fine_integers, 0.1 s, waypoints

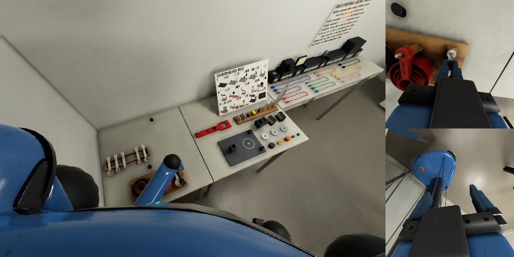R 123 -215 174, 0 0 -100, 0 -100 0, 94. L 336 170 56, 13 9 -99, 57 -82 0, 12. Base. Head 12 58. Camera 98 15 927, 52 11 -85, 21 -98 0
12269,-21511,17427,31412,-1,-4,9400,33619,16997,5568,-29452,-9224,-2313,1197,0,0,0,2092,10108

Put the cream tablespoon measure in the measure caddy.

12274,-21521,17393,31414,-1,-3,9400,33622,16985,5127,-29530,-9089,-2414,2597,4,-3,-7,2037,10036
